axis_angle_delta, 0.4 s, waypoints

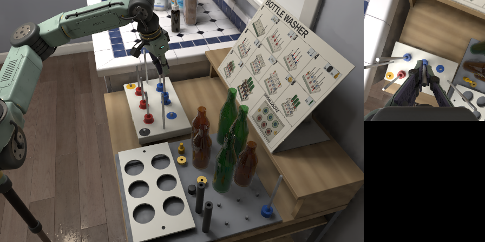R 705 273 989, 25 9 -96, 35 -94 0, 6. Base. Camera 526 -566 1582, 20 68 -70, 96 -27 1

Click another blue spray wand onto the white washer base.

position: 0.2 0.3 -0.4; rotation: 0.32 -0.95 0.00 1.0; gripper: 0.0
base: 0.0 0.0 0.0
